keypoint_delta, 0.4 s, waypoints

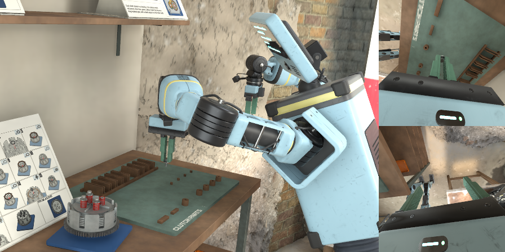R 292 411 2008, 0 100 0, 35 0 94, 100. L -29 440 1398, 0 100 1, -96 0 27, 9. Base. Camera 602, 2 24 97, 100 -9 0

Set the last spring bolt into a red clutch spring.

R500500500 L428497401509500487492500511
